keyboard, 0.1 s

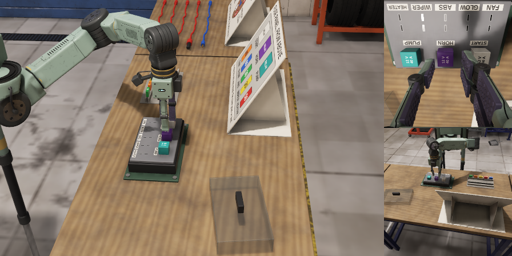R -85 770 1134, 0 100 0, 10 0 100, 40. Base. Camera 1757, -1 58 82, 100 2 0

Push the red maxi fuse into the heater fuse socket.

> a1 r2 w5 q1
